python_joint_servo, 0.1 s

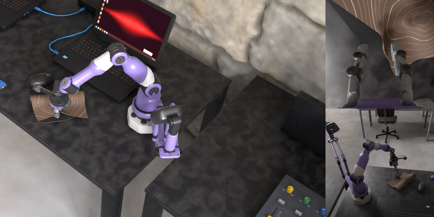R joints -15 32 99 31 49 -164, 342 -13 796, 2 -35 -94, -44 -84 30, 34. Camera 287 1290 2234, -18 -66 -73, -98 13 12
arm.servo_j([-0.254, 0.554, 1.728, 0.548, 0.851, -2.854])
arm.gripper.move(0.034)

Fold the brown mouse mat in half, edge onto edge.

arm.servo_j([-0.220, 0.533, 1.688, 0.505, 0.939, -2.688])
arm.gripper.move(0.037)
